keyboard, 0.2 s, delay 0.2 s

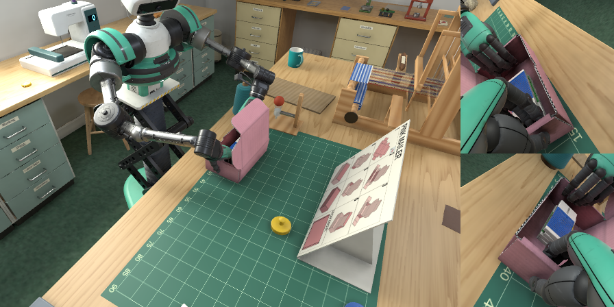R -24 706 757, 0 100 1, 43 0 90, 3, tips 15 50 122, 20 69 125, 4 68 125, -13 66 121, -28 88 110. L 72 683 960, 0 100 0, 53 0 85, 6, tips 15 -37 124, 21 -57 125, 4 -58 125, -13 -57 122, -28 -57 110. Base. Camera 1615, 2 64 77, 100 -3 0

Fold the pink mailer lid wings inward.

R> r2 x3 thumb -4 -34 22 index 0 23 8 middle 0 6 2 ring -1 6 2 L> x6
